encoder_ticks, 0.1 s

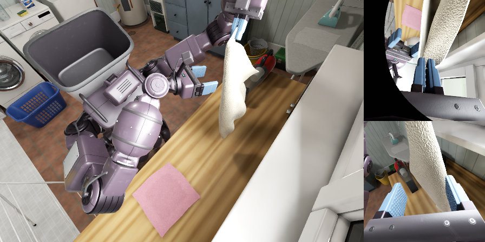R joints 138 45 -50 108 -115 56 -133, 627 155 412, 46 85 -25, 88 -48 -1, 71. L joints 153 75 -52 70 128 -114 156, 655 259 517, 9 -57 -82, 99 15 0, 3. Torso joints 77. Camera 879 -204 820, -43 37 -82, 76 64 -11
3617,2558,1483,3280,743,2689,534,71,3786,2902,1462,2840,3500,747,3821,3,77

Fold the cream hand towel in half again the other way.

3617,2567,1488,3288,750,2692,535,71,3786,2902,1462,2840,3500,748,3822,3,77
